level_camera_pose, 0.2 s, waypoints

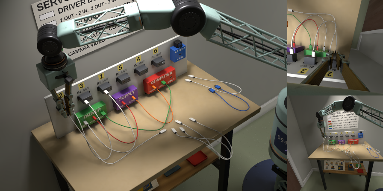R -386 1019 1170, -4 100 6, -81 0 -59, 12. Base. Camera 1198, -5 64 77, 100 8 0
R403755542496600506419500441012 B500500500

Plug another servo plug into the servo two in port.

R403754544496600506419500441000
